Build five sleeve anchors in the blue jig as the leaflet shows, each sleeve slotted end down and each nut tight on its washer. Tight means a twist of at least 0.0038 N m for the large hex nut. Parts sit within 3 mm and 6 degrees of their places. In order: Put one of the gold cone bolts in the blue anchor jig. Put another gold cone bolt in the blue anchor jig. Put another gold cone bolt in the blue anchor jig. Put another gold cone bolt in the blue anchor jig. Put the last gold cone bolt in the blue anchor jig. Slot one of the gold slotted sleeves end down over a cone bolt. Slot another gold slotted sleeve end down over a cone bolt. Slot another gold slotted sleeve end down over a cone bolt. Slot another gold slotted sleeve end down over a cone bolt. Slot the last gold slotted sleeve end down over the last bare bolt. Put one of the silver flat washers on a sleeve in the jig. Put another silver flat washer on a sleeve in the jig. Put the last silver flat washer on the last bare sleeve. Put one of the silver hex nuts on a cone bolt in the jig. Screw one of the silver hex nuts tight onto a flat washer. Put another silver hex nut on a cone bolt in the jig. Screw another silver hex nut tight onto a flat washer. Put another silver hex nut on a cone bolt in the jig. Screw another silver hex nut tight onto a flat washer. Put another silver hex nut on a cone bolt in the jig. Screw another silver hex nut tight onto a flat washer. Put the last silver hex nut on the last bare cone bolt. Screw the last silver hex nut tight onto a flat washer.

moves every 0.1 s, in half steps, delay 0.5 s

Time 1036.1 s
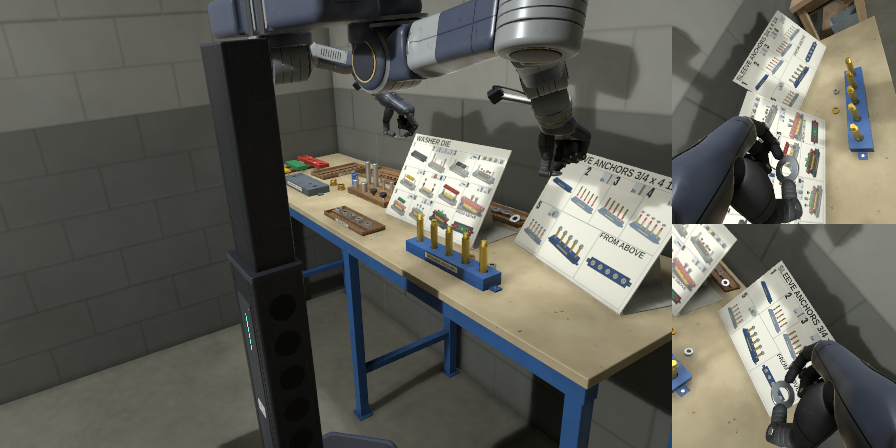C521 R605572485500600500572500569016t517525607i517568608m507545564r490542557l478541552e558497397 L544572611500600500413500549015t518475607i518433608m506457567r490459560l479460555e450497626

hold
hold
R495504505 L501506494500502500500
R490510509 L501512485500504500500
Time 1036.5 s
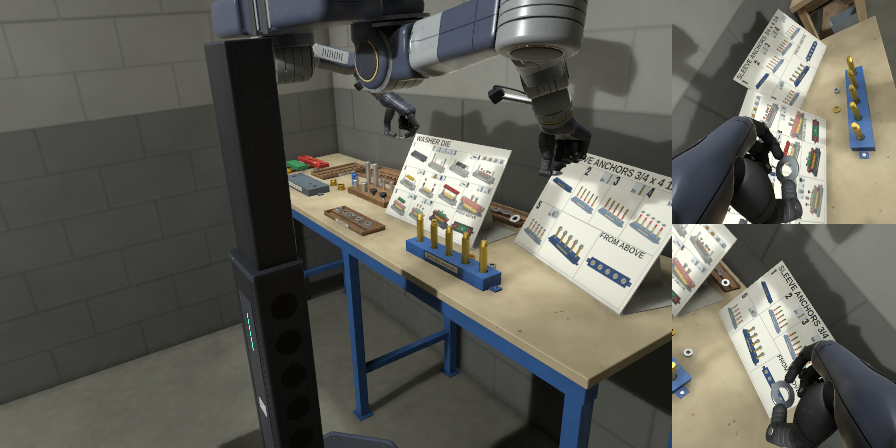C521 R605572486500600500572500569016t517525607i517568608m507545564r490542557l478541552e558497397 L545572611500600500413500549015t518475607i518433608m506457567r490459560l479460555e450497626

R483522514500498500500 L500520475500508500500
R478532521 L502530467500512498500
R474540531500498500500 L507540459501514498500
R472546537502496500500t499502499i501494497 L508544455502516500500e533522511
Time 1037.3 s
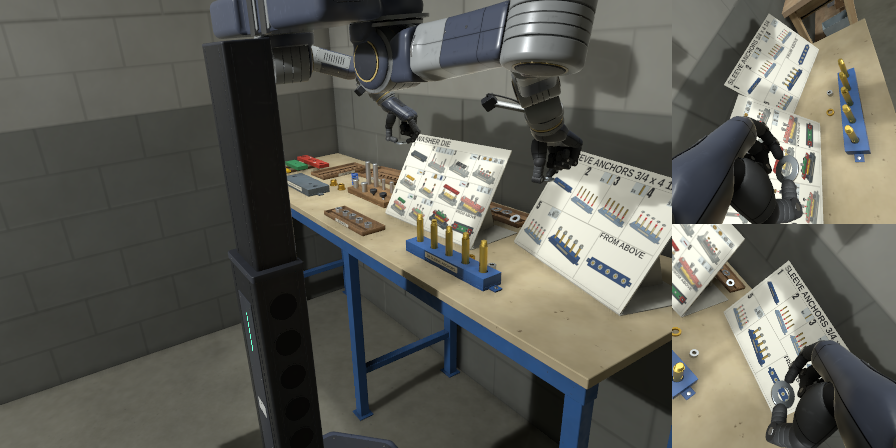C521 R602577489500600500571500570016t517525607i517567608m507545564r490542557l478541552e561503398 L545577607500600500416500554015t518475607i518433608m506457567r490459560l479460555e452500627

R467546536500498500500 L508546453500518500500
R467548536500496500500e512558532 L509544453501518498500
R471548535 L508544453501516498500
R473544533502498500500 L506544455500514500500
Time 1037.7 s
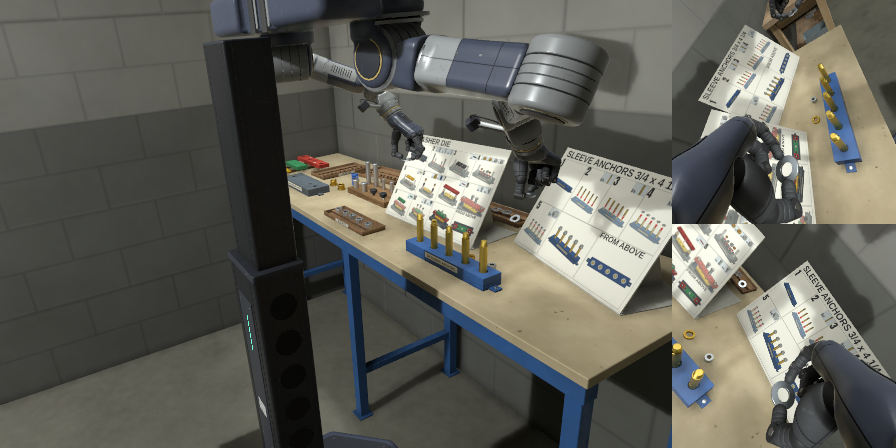C521 R596588498500600500570500572016t517524607i517567607m507545564r490542557l478541552e566519402 L547587596501600500424500565015t518475607i518433608m506457567r490459560l479460555e459507629

R474540529502498500500 L505542462500512500500
R477536524500498500500 L505536468500510498500e532524497
R480532521500498500500 L502530475500508498500
R486530518 L503528479500506500500
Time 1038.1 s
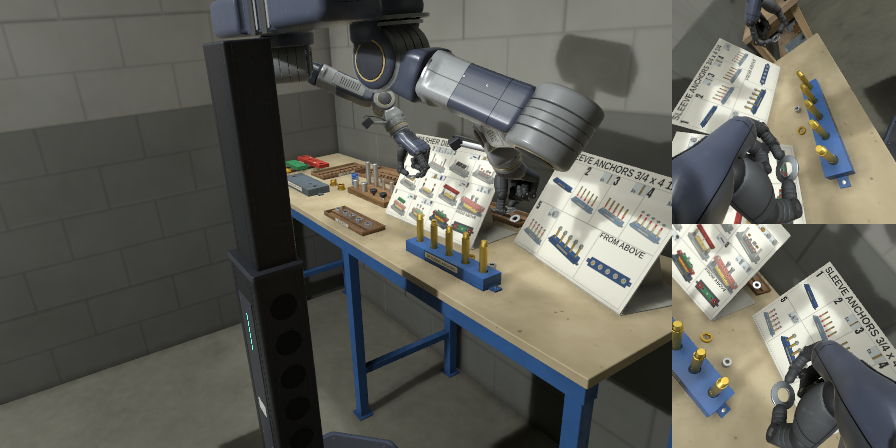C521 R589598507500600500568500573016t517524607i517567607m507545564r490542557l478541552e569533409 L549598586501600500433500575015t518475607i518433608m506457567r490459560l479460555e468513630

R487528513 L502526481500504500500
R488524511 L501524485
R492520508 L500520490502502500500
R493520504 L500518492
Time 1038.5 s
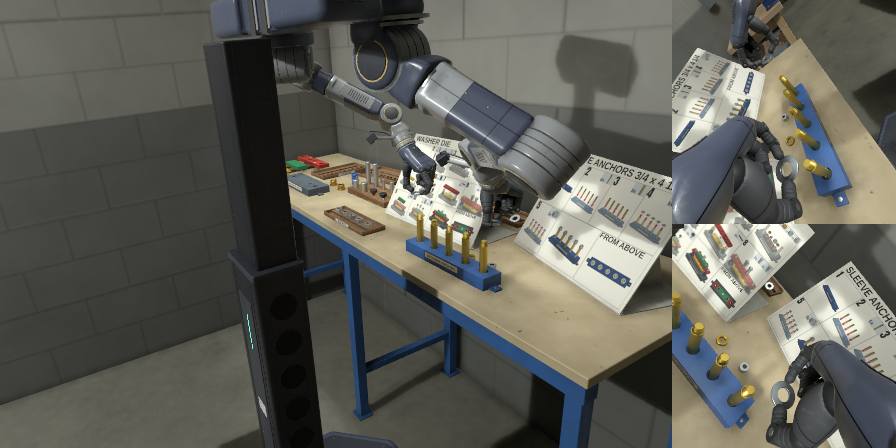C521 R584609514500600501567500575016t517524607i517567607m507545564r490542557l478541552e568546416 L551608577502600500442501581015t518475607i518433608m506457567r490459560l479460555e477521629

R496516501 L499516496
R498512499 L498512499
R498508499t500503498i500496498 L498508499
R498506499
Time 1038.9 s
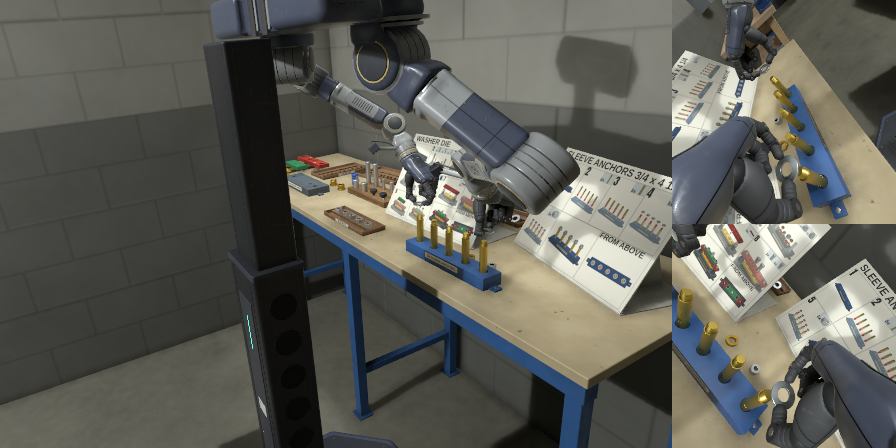C521 R582614517500600501567499575016t517524607i517567607m507545564r490542557l478541552e567550419 L552614574501600500444501583015t518475607i518433608m506457567r490459560l479460555e479525628

hold
hold
hold
L498500499
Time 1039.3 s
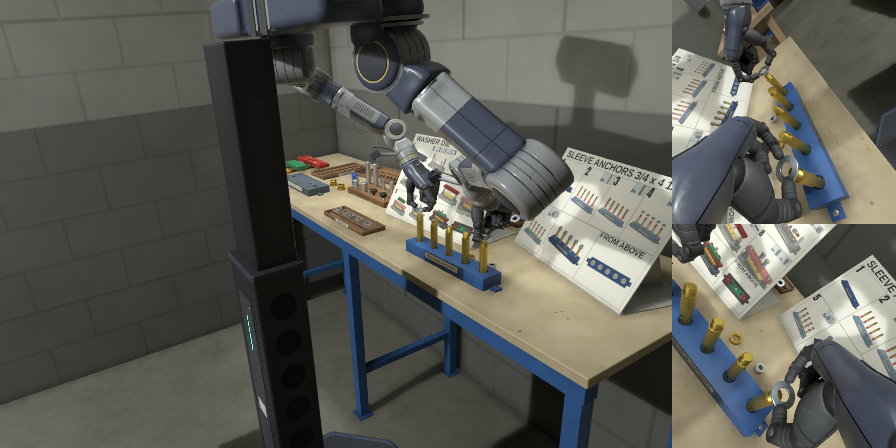C521 R581618518500600501566499575016t517524607i517567607m507545564r490542557l478541552e566553420 L552617573501600501444500583015t518475607i518433608m506457567r490459560l479460555e480527627

hold
R498500500500498502500 L498502500
R500500500503498503500 L500502502500500498500
R500500500503500503500 L500502500
R500502500501502504500 L498502500
R498502500501500504500 L498504500
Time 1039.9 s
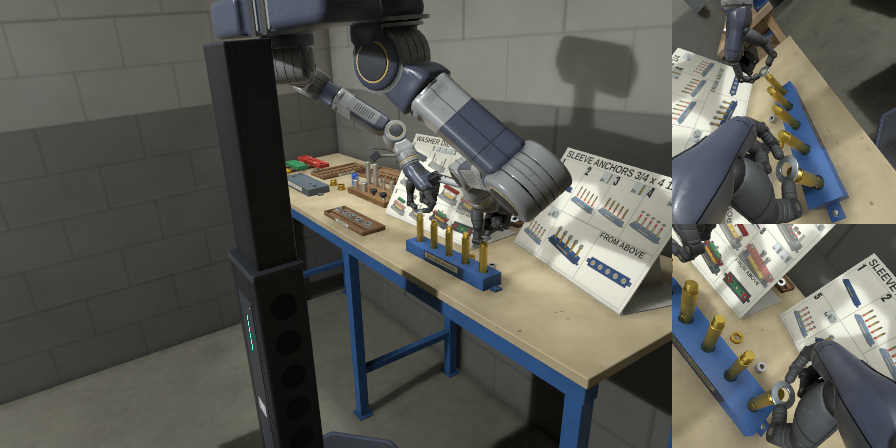C521 R581619518500600501567499575016t517525607i517567607m507545564r490542557l478541552e565553420 L552618573501600501444500583015t518475607i518433608m506457567r490459560l479460555e480528627

R498502500 L498504500
R500504500502500501500 L498504499
R500504500 L498506499
R498504499 L498506499
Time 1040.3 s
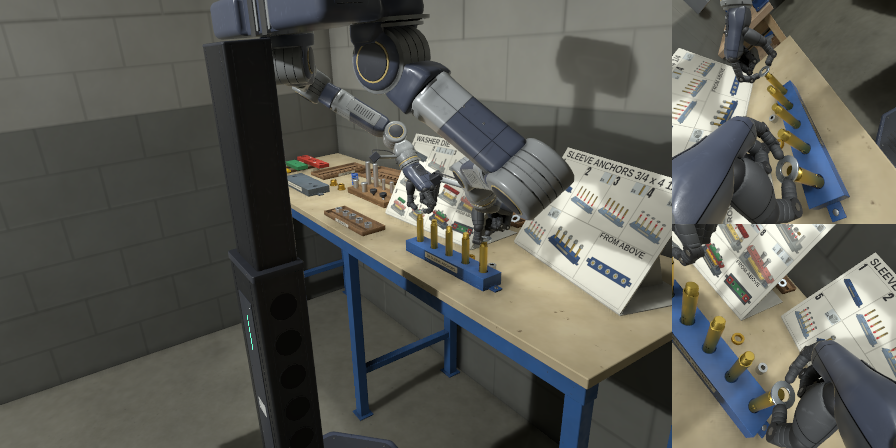C521 R581619518498600502566500575016t517525607i517567607m507545564r490542557l478541552e566552419 L552619573502600500444501583015t518475607i518433608m506457567r490459560l479460555e480529627

R498504499 L498504499
R498504499e505496503 L498504499
hold
R498502499 L500502500
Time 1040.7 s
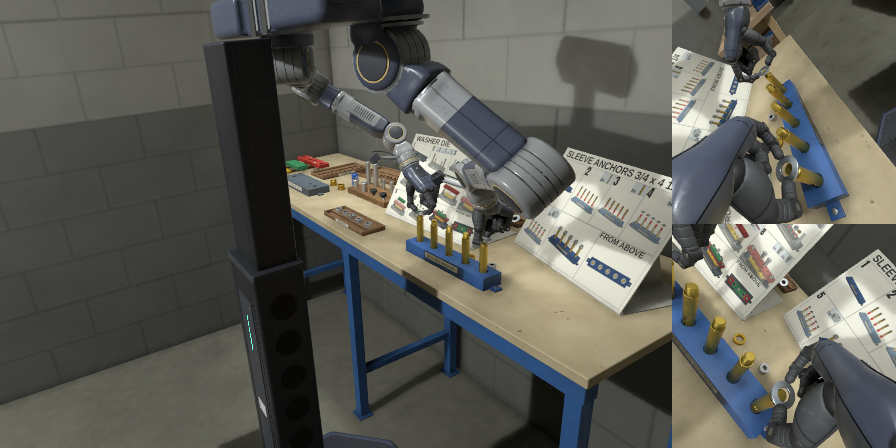C521 R581620519496600503566500575016t517525607i517567607m507545564r490542557l478541552e566552419 L552620573502600500444501583015t518475607i518433608m506457567r490459560l479460555e480530627

hold
hold
hold
R498500499 L498500499
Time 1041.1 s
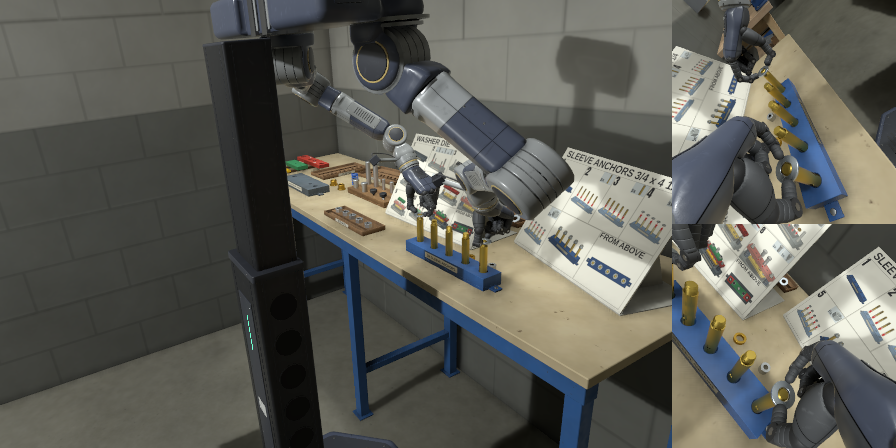C521 R581621518495600504566500575016t517525607i517567607m507545564r490542557l478541552e566552420 L552621573502600500444501583015t518475607i518433608m506457567r490459560l479460555e480531626

R498502499 L498502499
R498504499 L498504499
R498504500 L498504499
R500506500 L498506500
R500506498i501497499 L498506500t500498499i500502499
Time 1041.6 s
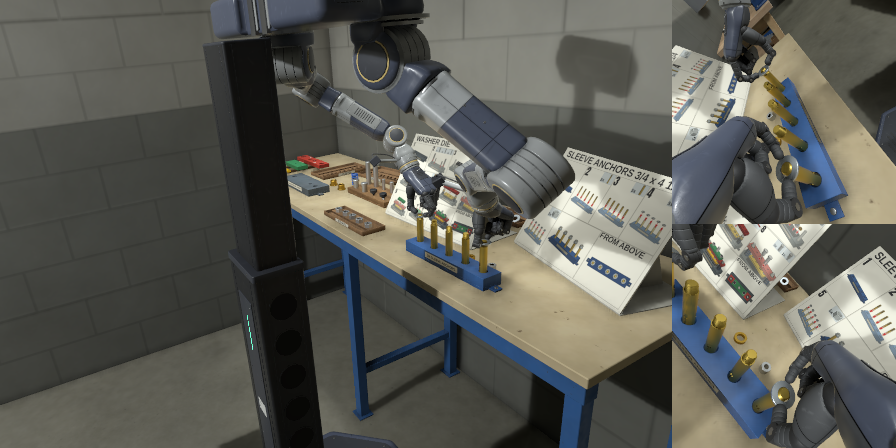C521 R581622518495600504566500575016t517525607i517567607m507545564r490542557l478541552e566552420 L552621573502600500444501583015t518475607i518433608m506457567r490459560l479460555e480531626

Rt500501500i500499500 Lt500499500i500501500
R498500499t500499500i500501500 L498500499t500501500i500499500
Rt500497500i500502500 Lt500503500i500498500
Rt500496500i500504500 L500500498t500504500i500496500
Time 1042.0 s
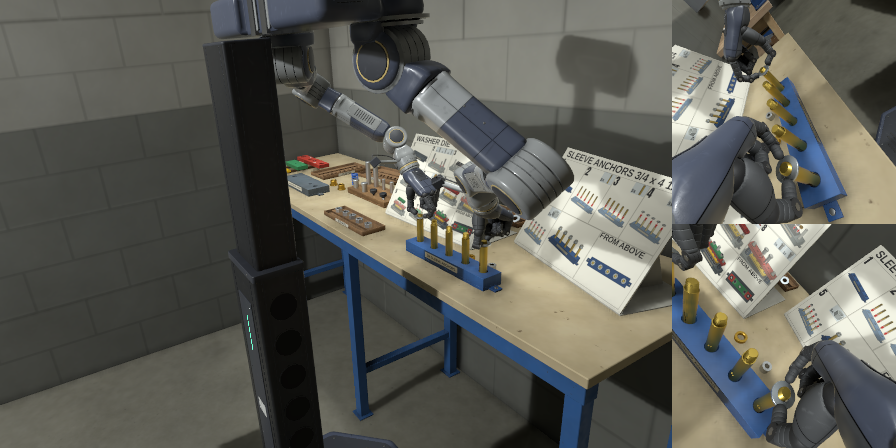C521 R581623518495600504566500575016t517525607i517567607m507545564r490542557l478541552e566552420 L552622573502600500444501583015t518475607i518433608m506457567r490459560l479460555e480532626

Rm500499504r500498503l500499502 Lt499503500i499495500m500500503r500500502l500500502
Ri499502500m500499507r500498504l500499503 Li499497500m500500505l500501502
Rt499500499m500499507r500499503 Lt499500499m500500505r500500503l500501503
Rt500501499m500500505r500500502l501498503
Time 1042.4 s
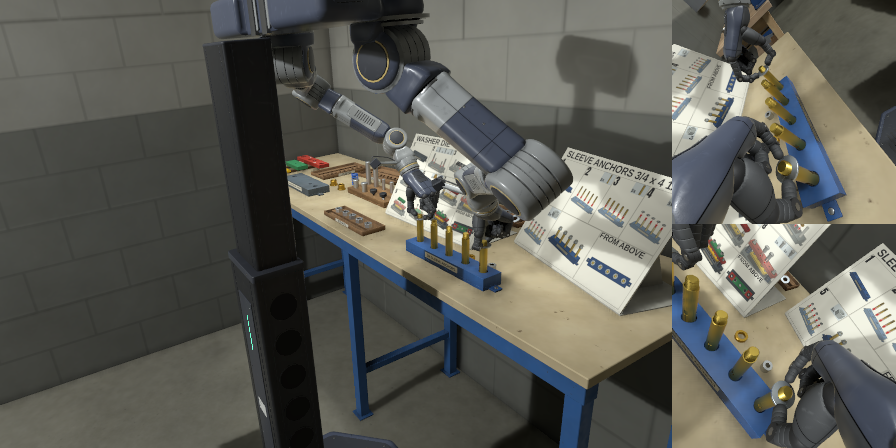C521 R581624518495600504566500575016t517525607i517568607m507545564r490542557l478541552e566553420 L552623574502600500444501583015t518475607i517433608m506457567r490459560l479460555e480533626

Ri500501500m500500503r500500502l501498503 Lm500500502r500500502l500500502
Rl501499503 Lr500500502l500500502
Rm500500501r500500502
Rr500500502
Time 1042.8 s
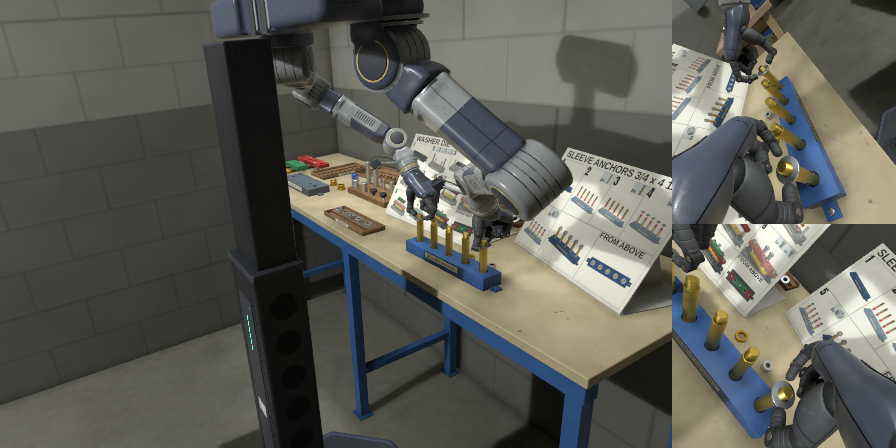C521 R581624518495600504566500575022t517521607i517571607m507544568r490541560l478540554e566553420 L552623573502600500444501583021t517479607i517428608m506457570r490459562l479460556e480533626

Rr500500502l500500501 Lr500501501
Rr500500502l500500501
R498496500 L498496499
R498492500 L498490499
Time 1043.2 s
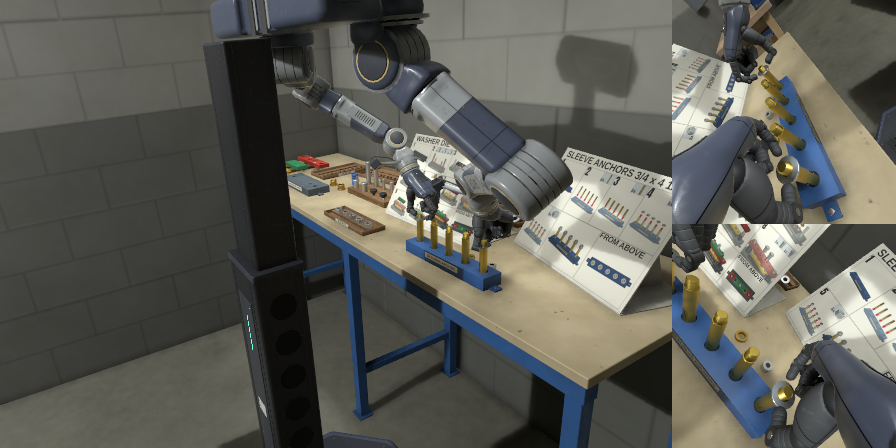C521 R581624518495600504566500575021t517522606i517572607m507544574r490541564l479539558e566553420 L552623573502600500444501583021t516479606i517428608m506457574r490459565l479461560e480533626

R498484499 L498482500e501486504
R498478499 L498478500
R498474499 L498476499
R498474499 L498476499
R500480498 L498480499e503486503
R500488498 L500486498
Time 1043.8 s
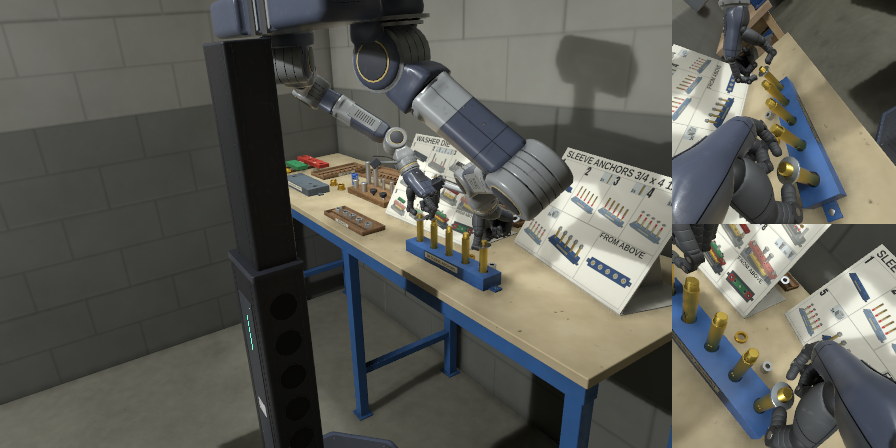C521 R581623519495600504566500575021t517522606i517572607m507544574r490541566l479539559e566552420 L552623573502600500444501583021t516479606i517428608m506457574r490460566l479461560e480532626

hold
hold
hold
R498492499 L498492499
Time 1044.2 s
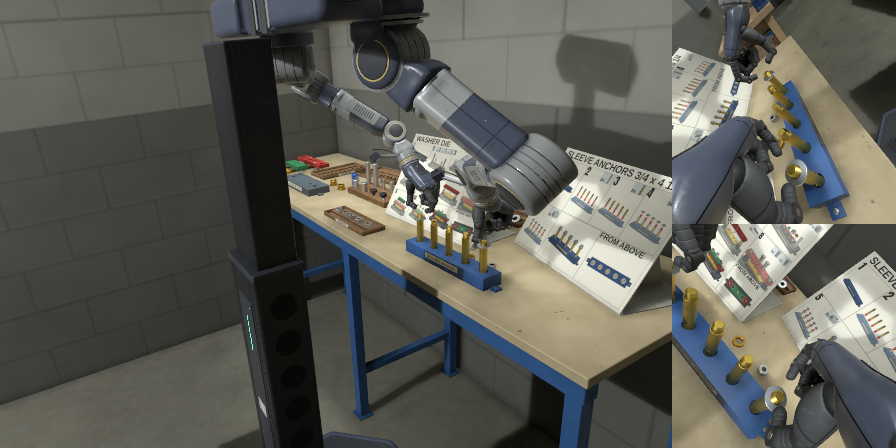C521 R581618518495600504566500575021t517522606i517572607m507544574r490541566l479539559e567550419 L552618574502600501444501583021t516479606i517428608m506457574r490460566l479461560e479528627

R496484499 L498484499
R498472500 L498472499500498500500
R500462500500498498500 L498462499e499468506
R500454498 L496452501500496500500
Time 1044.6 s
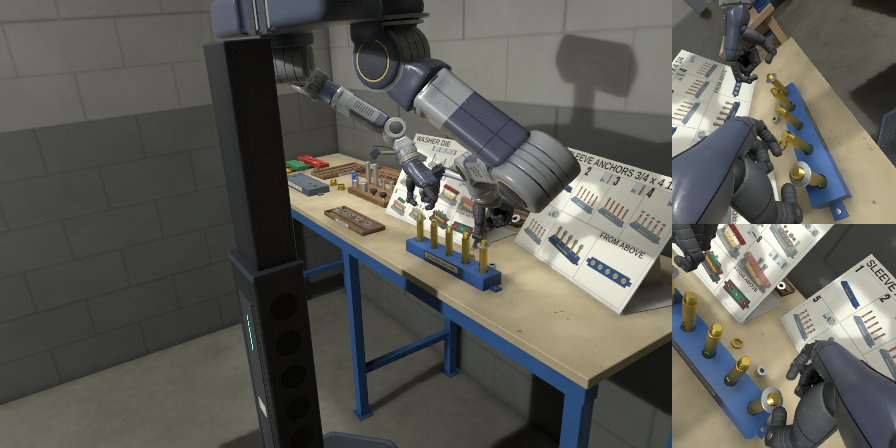C521 R581616518495600504566500575021t517522606i517572607m507544574r490541566l479539559e568549419 L552616574502600501444501583021t516479606i517428608m506457574r490460566l479461560e480527627

R503446493 L495444503500494500500
R507442488498498500500 L488442511500492500500e479456507
R514440482498496499500t500499500 L484442520498492500500i500499500
R521440475498496499500e517438477 L478442530499490502500
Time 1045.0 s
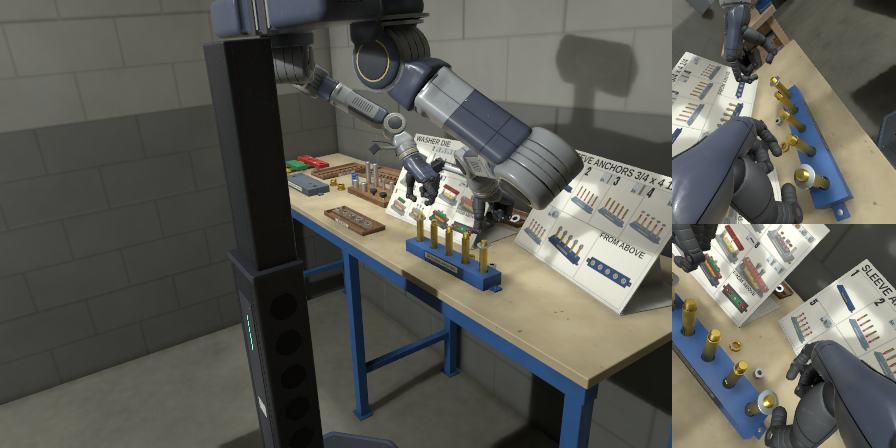C521 R581612519496600504566500575021t517522606i517572607m507544574r490541566l479539559e568548419 L552611573502600500444501583021t516479606i517428608m506457574r490460566l479461560e479524628

R525440467500496498500i500501500 L473440535500488502500t500501500
R527442465500496498500 L472440537500488500500e447456494
R527442465498496499500t500499500 L472442537500488502500t500501500i500499499
R529442465497496497500 L472442537500488502500i500499500
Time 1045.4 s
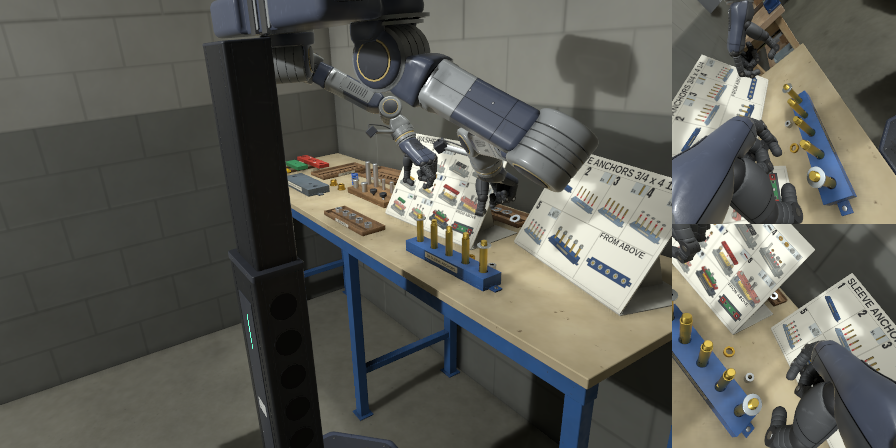C521 R583600517496600502565501576021t517522606i517572607m507544574r490541566l479539559e572541417 L551599576502600501440501580021t516479606i517428608m506457574r490460566l479461560e476515630

R529444466499496496500i500501500 L474444539499488502500t500501500i500499500
R526450469500496498500e485432479 L475452535499490502500
R521458475 L480460527500492500500e466476487
R514470482500498500500 L484470520500494500500
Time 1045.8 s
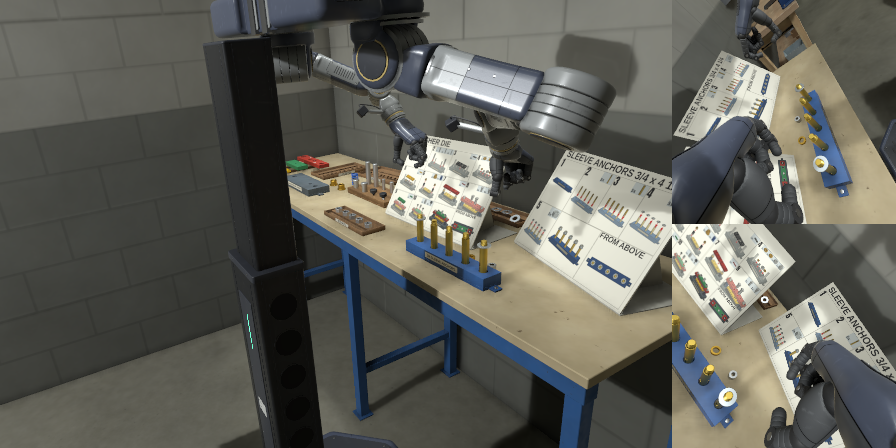C521 R589585509498600501562501578023t517521606i517573608m507544574r490541566l479539559e573523409 L545584585501600501432500573023t516480606i517427608m506457574r490460566l479461560e462503629

R509482488 L489482513500496502500
L495492505
R501498498
hold
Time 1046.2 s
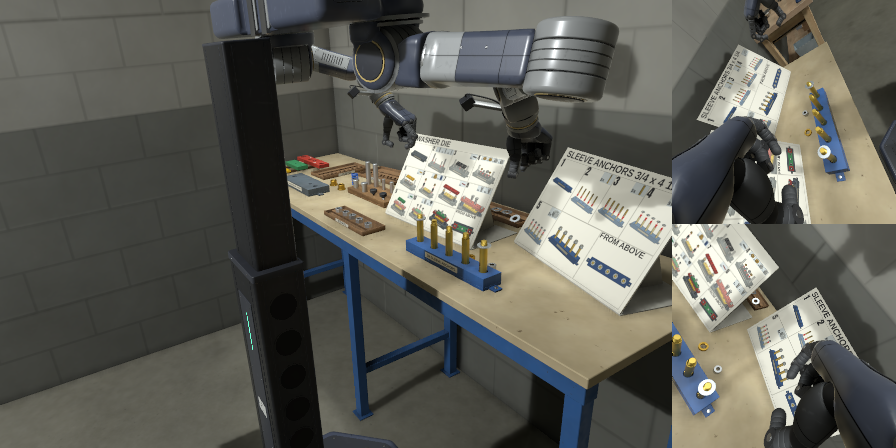C521 R595575503500600500560500580024t517520606i517574608m507544574r490541566l479539559e570511405 L540575592500600500427500568024t516481606i517426608m506457574r490460566l479461560e452499627

hold
hold
hold
R495500497
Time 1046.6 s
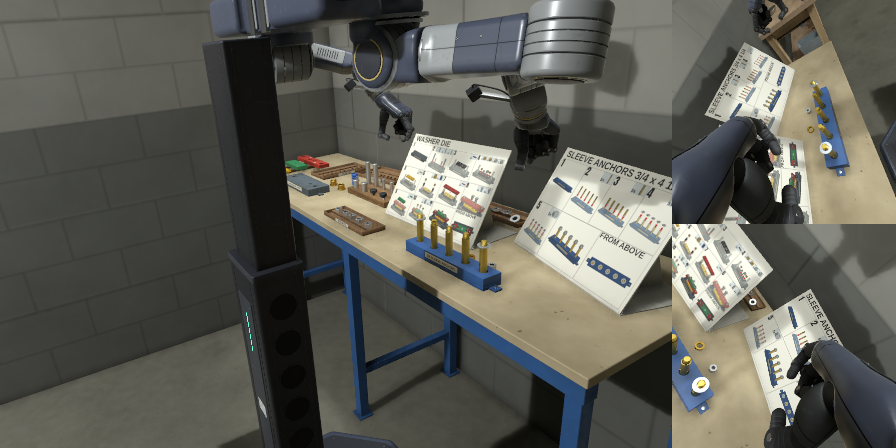C521 R597572501500600500559500580024t517520606i517574608m507544574r490541566l479539559e568506403 L538571594500600500425500566024t516481606i517426608m506457574r490460566l479461560e449496625

hold
hold
hold
B502501499
B509505495
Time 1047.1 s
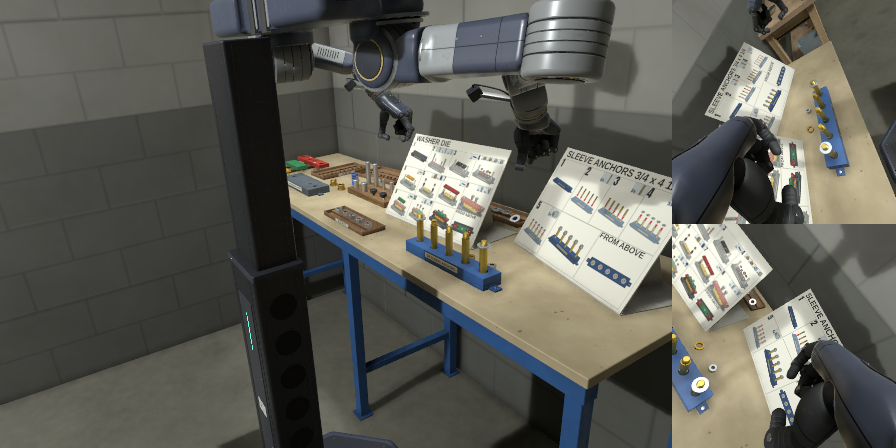C521 R597572501500600500559500580024t517520606i517574608m507544574r490541566l479539559e568506403 L538571594499600500425499566024t516481606i517426608m506457574r490460566l479461560e449496625

B518512489
B527517484
B536522480
B543526476
B548529472
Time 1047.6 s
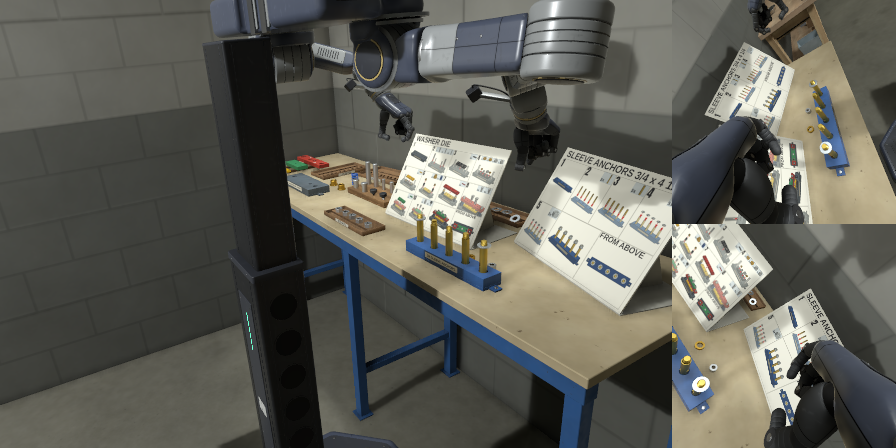C521 R597572500500600500560500580024t517520606i517574608m507544574r490541566l479539559e568506404 L539571594500600500425499566024t516481606i517426608m506457574r490460566l479461560e451496627

B552531470
B554532469
B553532469
B552531470
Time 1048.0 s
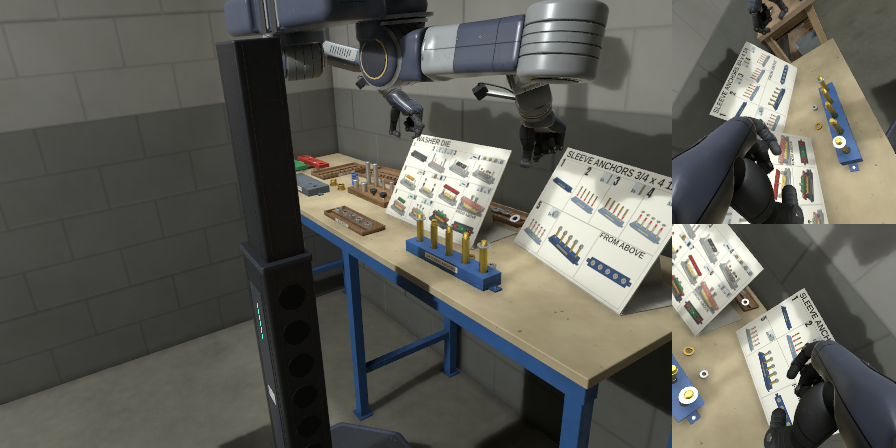C521 R603571506500600501563500578024t517520606i517574608m507544574r490541566l479539559e570506411 L549571602500600501428499570024t516481606i517426608m506457574r490460566l479461560e462496638

B549529471
B544526474
B537523478
R494498493500500498500 B529519483
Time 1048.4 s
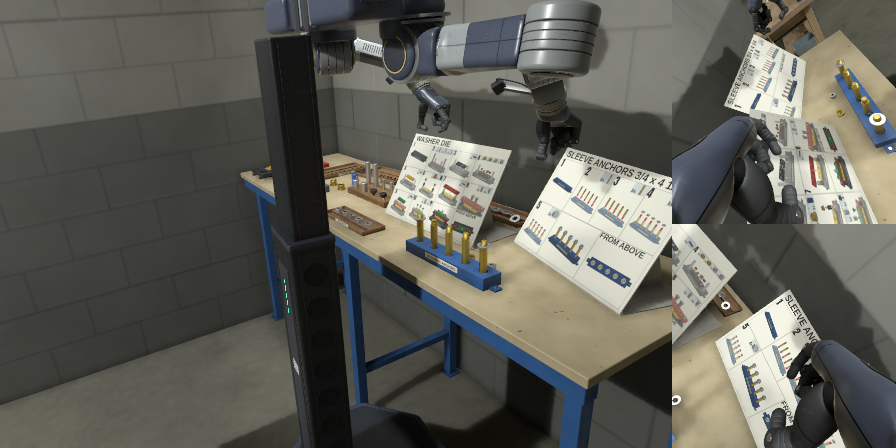C521 R619572520500600500571500571024t517520606i517574608m507544574r490541566l479539559e577506429 L576571621499600500436499577024t516481606i517426608m506457574r490460566l479461560e496496668

B521513488
B511507494
hold
hold
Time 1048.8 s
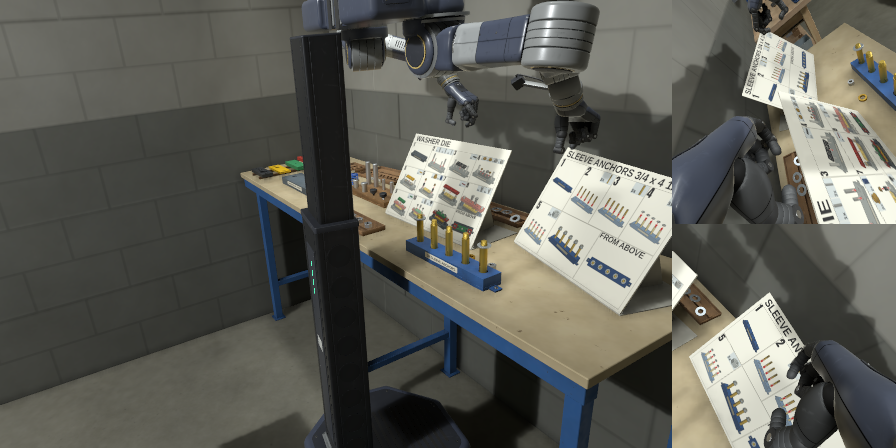C521 R633572529499600500577500564024t517520606i517574608m507544574r490541566l479539559e582506441 L599572634499600500443500582024t516481606i517426608m506457574r490460566l479461560e521496686

hold
hold
hold
hold
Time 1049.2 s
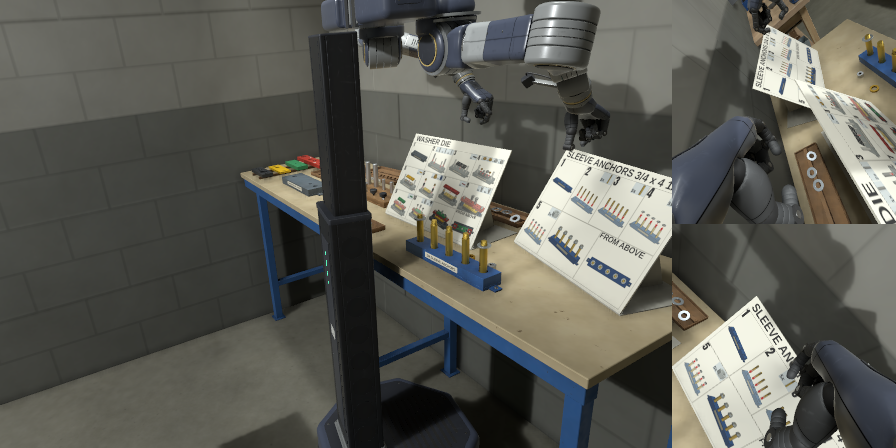C521 R639572532500600499579500562024t517520606i517574608m507544574r490541566l479539559e584506445 L607572638499600500445500584024t516481606i517426608m506457574r490460566l479461560e528495691

hold
R496498499
R495498497500500500500
hold
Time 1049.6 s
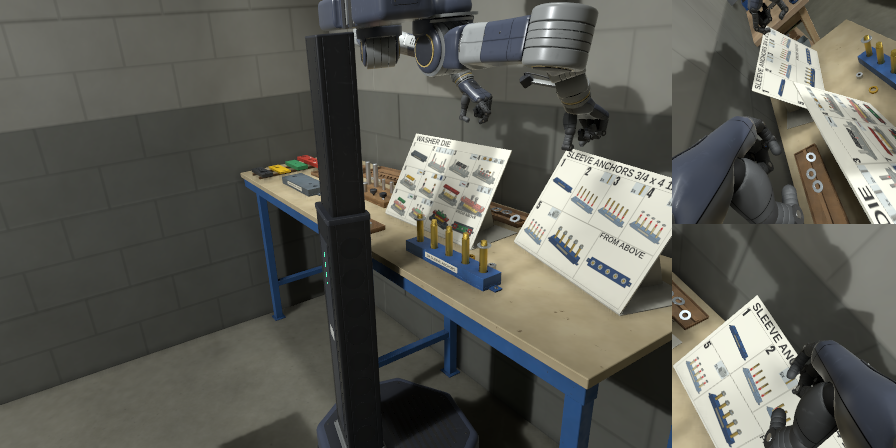C521 R637571531501600500578500562024t517520606i517574608m507544574r490541566l479539559e584506445 L606571637500600501445499584024t516481606i517426608m506457574r490460566l479461560e528496691

L500500500
L509506502498500499500
L524518505495500497500e519522504
L538534505493498496500
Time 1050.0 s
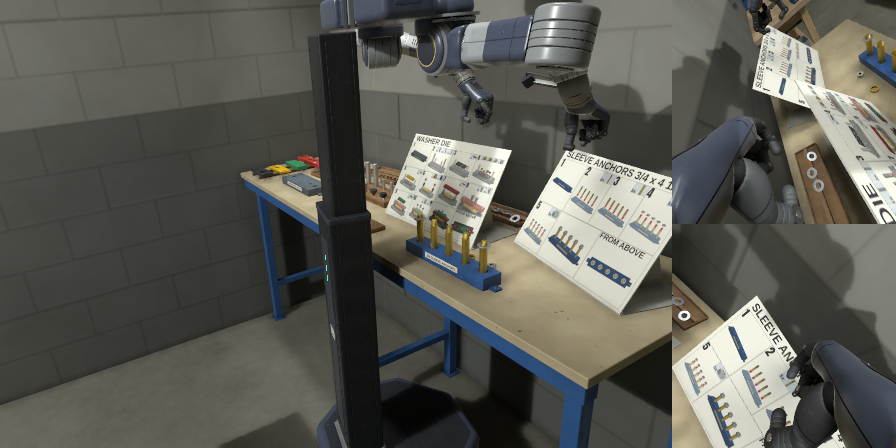C521 R638572532500600500578500562024t517520606i517574608m507544574r490541566l479539559e585506445 L607571638499600500445499584024t516481606i517426608m506457574r490460566l479461560e528496691

L549550507492498494500e540548505
L555570508492498494500e552556502
L557592505493498496500e559566497
L552612502495498497500e561576490
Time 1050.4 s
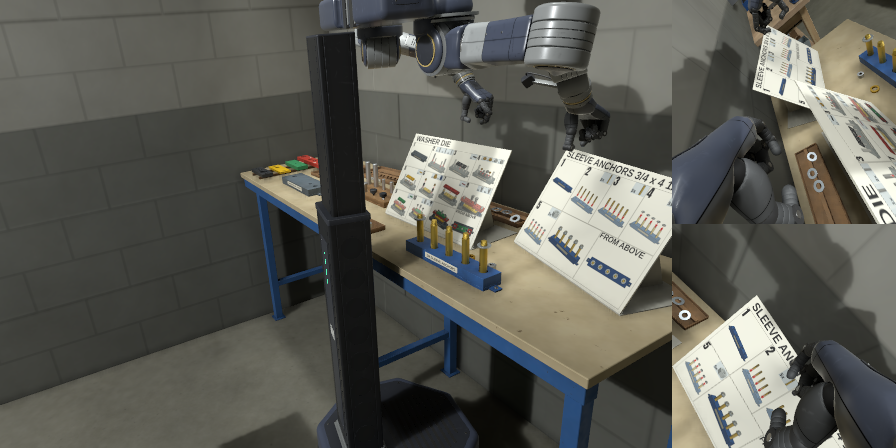C521 R638572531500600500578500562024t517520606i517574608m507544574r490541566l479539559e585506445 L608572638500600500445500584024t516481606i517426608m506457574r490460566l479461560e529497691

L541626499e559580482
L525636492502500500500e556578475
L509636488507502503500e552574469
L497628486509504504500e546566467
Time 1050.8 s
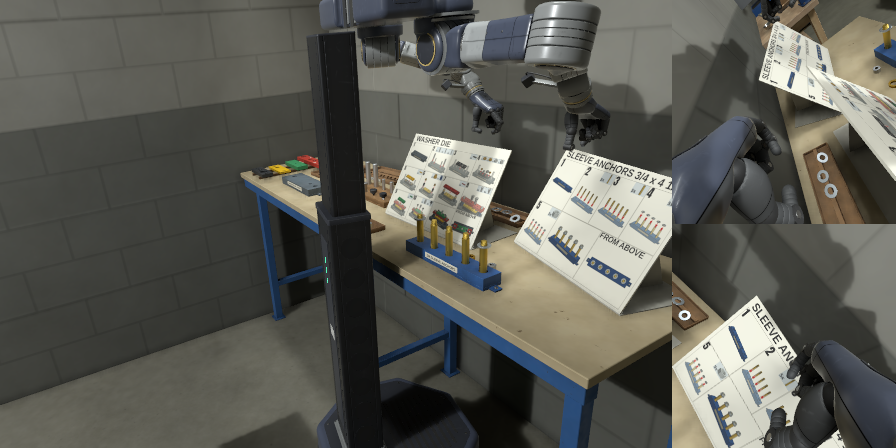C521 R638572532500600500578500562024t517520606i517574608m507544574r490541566l479539559e585506445 L619583639503600494444507583024t516481606i517426608m506457574r490460566l479461560e538507692

L487612489511506502500e535556467
L484588492511506502500
L486560493507504503500e518528479
L491530496
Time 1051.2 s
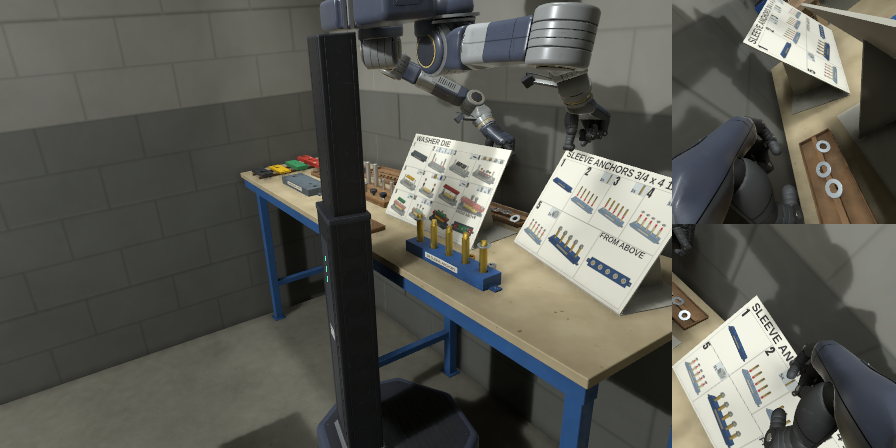C521 R638572532500600500578500562024t517520606i517574608m507544574r490541566l479539559e585506445 L628611638504600491444509582024t516481606i517426608m506457574r490460566l479461560e551524688

L496508499502500500500
hold
hold
L498500500
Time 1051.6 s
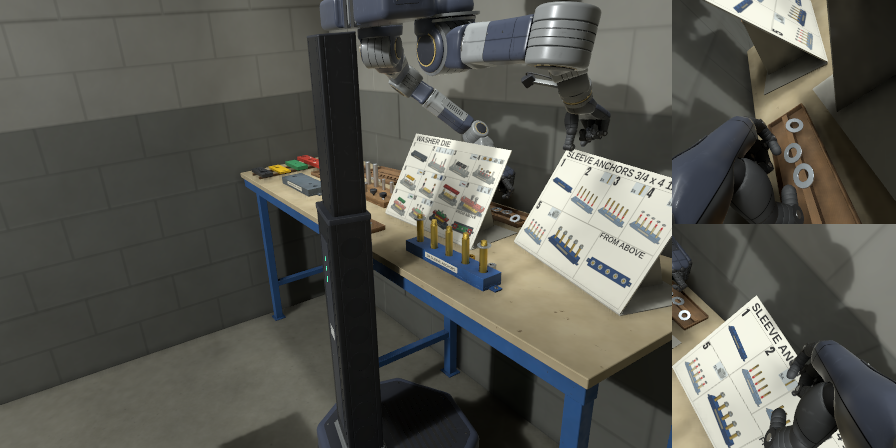C521 R638572532500600500578500562024t517520606i517574608m507544574r490541566l479539559e585506445 L626638636500600499447501585024t516481606i517426608m506457574r490460566l479461560e559539680

L500502500i500501500
L502504500t500498500i500503499m500500499r500500499l500500499
L502506500i500501500m500500501r501500500l501500500
L500508500i500502500m500500499r500500499
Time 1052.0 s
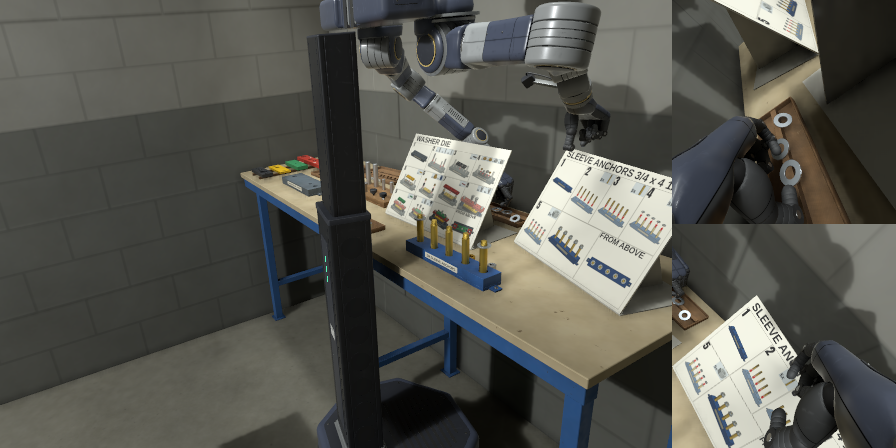C521 R638572532500600500578500562024t517520606i517574608m507544574r490541566l479539559e585506445 L626641636500600500448500585024t516481606i517426608m506457574r490460566l479461560e560539680

L500508500i500499500m500500501r500500501
L500508500
L500508500i500499500
L498508500
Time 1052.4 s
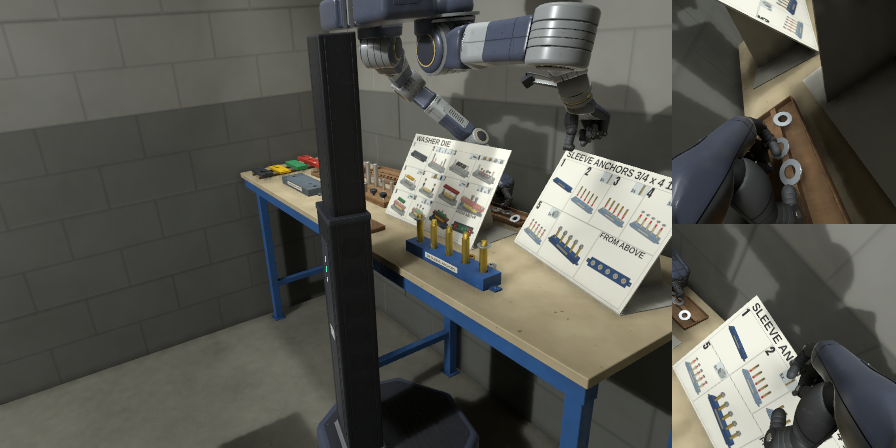C521 R638572532500600500578500562024t517520606i517574608m507544574r490541566l479539559e585506445 L626642636500600500448500585022t516479606i517428607m506457574r490460566l479461559e560540679

L498508499
L498506499
L498506500
L498506500
